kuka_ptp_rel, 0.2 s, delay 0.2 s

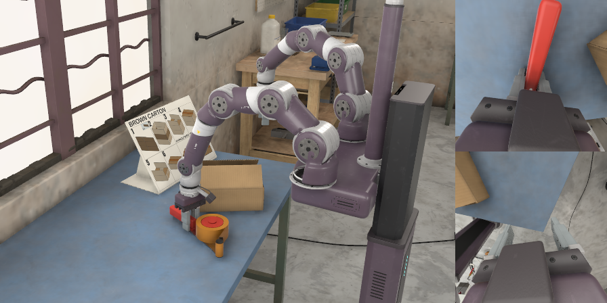R joints 26 21 42 65 0 52 -59, 468 -384 1012, 0 0 -100, 55 -84 0, 80. L joints -3 51 38 69 0 22 -18, 478 169 796, 0 0 -100, -34 -94 0, 26. Torso joints 766. Base. Camera -334 1470 1718, 42 -82 -39, -88 -47 2

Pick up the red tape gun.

R: PTP_REL {A1 0.01, A2 -0.06, A3 0.04, A4 0.06, A5 0.01, A6 -0.05, A7 -0.02}
L: PTP_REL {A1 0.14, A2 -2.27, A3 0.09, A4 1.54, A5 0.00, A6 0.62, A7 -0.14}
L: GRIP(0.0)
